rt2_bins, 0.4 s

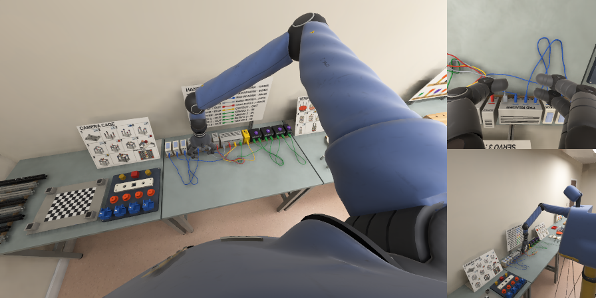R 669 -5 170, 1 3 -100, 0 100 3, 47, tips 0 -36 161, 15 34 163, -15 34 163. Base. Head -12 52. Camera 132 -20 900, 60 -13 -79, -21 -98 0

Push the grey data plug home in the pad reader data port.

0 86 156 154 124 126 128 146 128 121 135 128 135 136 128 135 136 128 128 128 128 128
